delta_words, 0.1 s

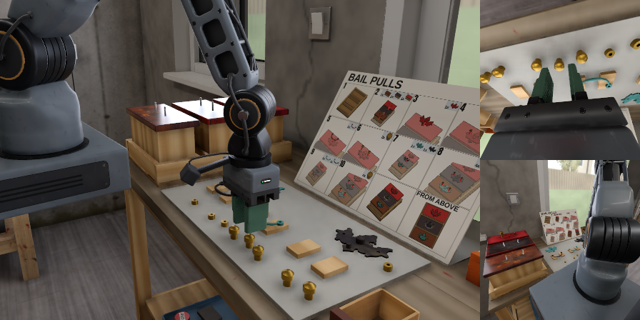R 16 316 625, 0 100 1, -49 -1 87, 28. Base. Camera 376, 0 32 95, 100 0 0

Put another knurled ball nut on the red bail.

R down 4 B500500500
